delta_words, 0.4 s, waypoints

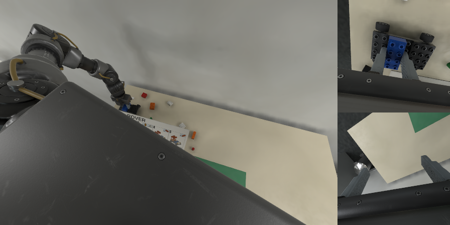R 568 281 -57, 0 100 0, -85 0 53, 110. L -285 774 460, 0 100 0, 96 0 -27, 30. Base. Head 32 62. Camera 831, 0 88 47, 100 0 0

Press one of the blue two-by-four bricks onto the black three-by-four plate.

R near 1 L near 2 close 14 B500500500 E497500
